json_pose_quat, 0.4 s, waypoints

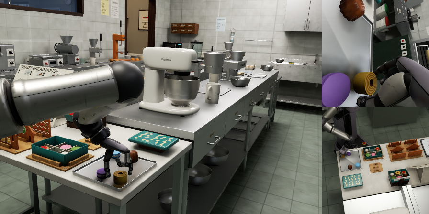R 378 -380 26, -31 -9 -95, 27 -96 0, 35, tips 12 7 104, 12 72 106, 5 37 62, -8 34 55. Base. Camera -407 -485 441, 97 -2 -25, -1 -100 4
{"arm": {"position": [0.378, -0.380, 0.026], "rotation": [0.022, 0.978, 0.135, -0.160], "gripper": 0.035, "thumb": [0.012, 0.007, 0.104], "index": [0.012, 0.072, 0.106], "middle": [0.005, 0.037, 0.062], "ring": [-0.008, 0.034, 0.055]}, "base": [0.000, 0.000, 0.000]}

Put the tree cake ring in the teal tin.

{"arm": {"position": [0.378, -0.381, 0.026], "rotation": [0.025, 0.977, 0.138, -0.161], "gripper": 0.024, "thumb": [0.013, 0.015, 0.104], "index": [0.012, 0.065, 0.106], "ring": [-0.008, 0.034, 0.056]}, "base": [0.000, 0.000, 0.001]}
